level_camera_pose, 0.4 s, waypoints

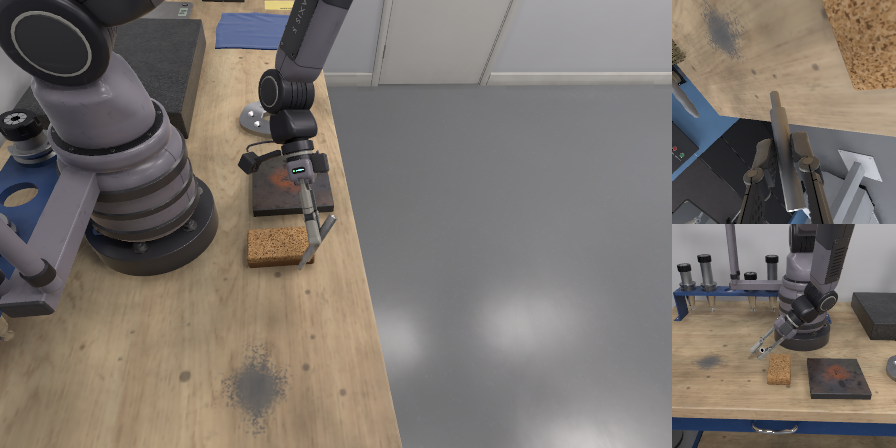R -2 421 330, 24 68 -69, 14 68 72, 13. Camera 1430, 5 77 63, 100 -7 0
R499605333524568431514568572013

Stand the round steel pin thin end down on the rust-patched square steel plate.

R498605356537569438548543577000
